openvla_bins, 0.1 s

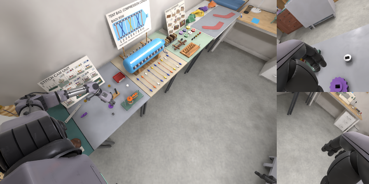R 509 413 445, 0 47 88, 71 -62 33, 96, tips 15 -12 123, 26 105 124, 5 106 125, -16 106 122, -40 102 103. L -257 96 898, 0 47 88, -94 -30 16, 57, tips 15 -11 124, 24 -83 125, 5 -83 125, -11 -40 66, -27 -38 59. Base. Head 45 62. Camera 916, 0 -47 -88

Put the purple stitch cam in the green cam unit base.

128 128 128 128 128 128 255 128 128 128 128 128 128 128 128 128 128 128 128 128 128 128 128 132 135 128 128 128 152 128 128 128 128 128 128 128 128 128 128 128 128 128 128 128 128 128 128 128 128
